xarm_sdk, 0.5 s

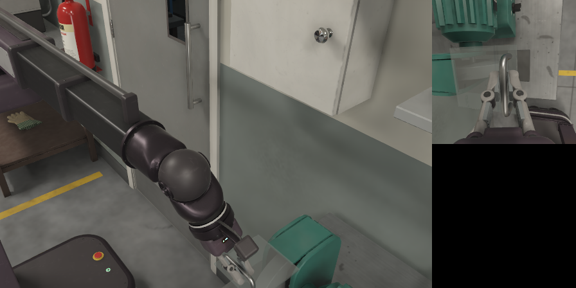R 141 -933 329, 24 -40 -88, -96 0 -26, 7. Camera -154 -1229 861, 52 64 -57, 78 -63 0
arm.set_servo_cartesian([141.0, -933.5, 328.9, -163.4, -22.8, -96.4])
arm.set_gripper_position(91)

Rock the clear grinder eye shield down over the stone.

arm.set_servo_cartesian([141.2, -933.2, 326.9, -163.8, -21.8, -95.9])
arm.set_gripper_position(79)
